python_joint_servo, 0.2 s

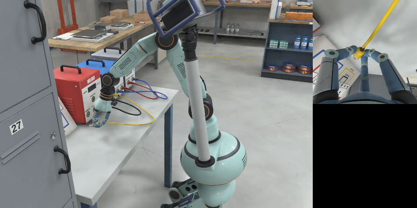R joints -15 11 113 16 29 -134, 455 170 933, 25 25 -94, -71 70 0, 10, tips 0 -29 146, 4 1 146, -6 2 147. Torso joints 200. Base. Camera -307 1263 1696, 33 -83 -45, -93 -36 -1
arm.servo_j([-0.260, 0.187, 1.973, 0.285, 0.514, -2.341])
arm.gripper.move(0.010)
arm.move_thumb(0.000, -0.029, 0.146)
arm.move_index(0.004, 0.001, 0.146)
arm.move_middle(-0.006, 0.002, 0.147)
torso.move(0.200)
base.move(0.000, 0.000, 0.000)

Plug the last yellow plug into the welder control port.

arm.servo_j([-0.195, 0.151, 1.997, 0.170, 0.498, -2.050])
arm.gripper.move(0.033)
arm.move_thumb(0.000, 0.002, 0.130)
arm.move_index(-0.031, -0.018, 0.108)
arm.move_middle(0.032, -0.019, 0.108)
